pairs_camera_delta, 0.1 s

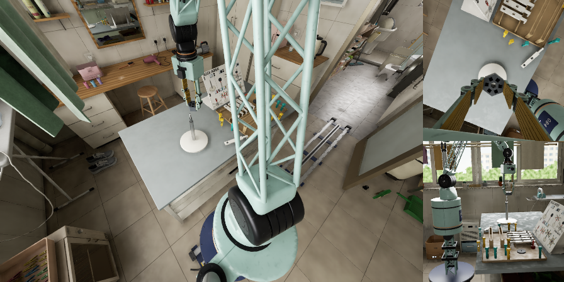R -102 -213 792, 1 61 79, 83 44 -35, 56. Base. Camera 1643, 0 -61 -79

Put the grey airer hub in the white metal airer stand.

position x=-1 y=+3 z=+5 rotation rx=-0.4 ry=-0.4 rz=+0.3 grip=-10 | base forward=+0 left=+0 turn_left=+0.0
